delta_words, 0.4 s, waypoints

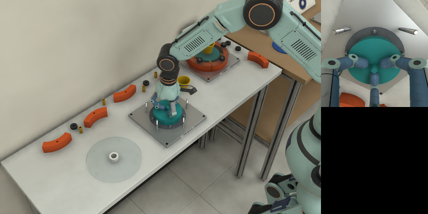R 34 1050 997, 0 100 0, -65 0 -76, 25, tips 0 -22 132, 18 10 132, -17 10 132. Base. Camera 1932, 0 72 69, 100 -1 0

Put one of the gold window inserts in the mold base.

R up 2 open 1t500500500i500500501m498501501
